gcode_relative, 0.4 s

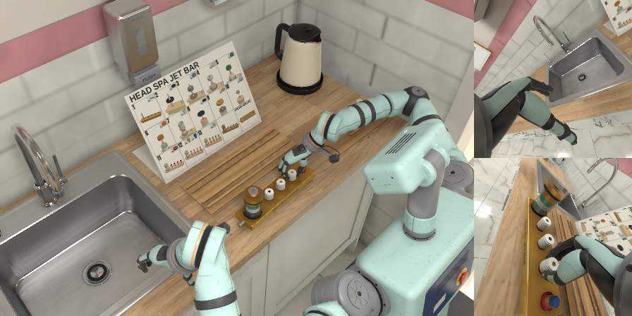R 482 -57 48, -1 1 -100, 59 81 0, 19, tips 11 24 104, 20 55 105, 5 56 105. L 356 478 272, 0 1 -100, -91 -42 -1, 81, tips 13 10 103, 18 -89 104, 3 -90 105. Base. Camera -89 690 1118, 50 -46 -73, -68 -73 -1

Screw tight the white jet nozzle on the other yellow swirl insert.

T1 G91 G1 X0.2 Y0.4 Z0.0 A-0.2 B0.1 C-6.4 S3.5
T1 M100 (thumb) 0.0 1.0 -0.5
T1 M100 (index) -0.1 -1.0 -0.5
